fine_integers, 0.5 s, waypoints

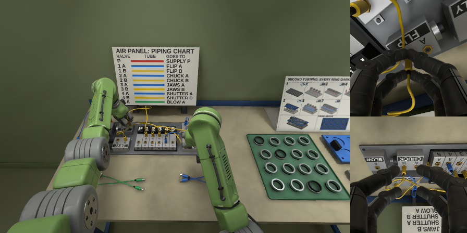R 520 -80 178, 43 0 -90, 0 100 0, 22, tips 19 -19 147, 18 19 146, -18 20 147, -18 -19 146. L 719 257 86, 18 -12 -98, 57 82 0, 0, tips 18 3 146, 18 -8 146, -18 -8 146, -18 8 146. Base. Head 0 46. Camera 113 0 746, 70 0 -72, 0 -100 0
51992,-7971,17763,-6,27020,5,2193,1856,-1905,14679,1842,1888,14645,-1842,1956,14657,-1842,-1911,14631,71858,25694,8557,8759,27974,-955,0,1831,256,14607,1842,-772,14595,-1842,-750,14637,-1842,796,14632,0,0,0,5,7979

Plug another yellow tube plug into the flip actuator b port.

52073,-7948,17728,-7,27031,1,2231,1856,-1826,14632,1842,1918,14654,-1842,1925,14648,-1842,-1910,14609,71574,25685,6620,8784,28074,-953,0,1831,-1604,13503,1842,1887,13043,-1842,2029,13019,-1842,-1871,13070,1,-20,0,5,7986
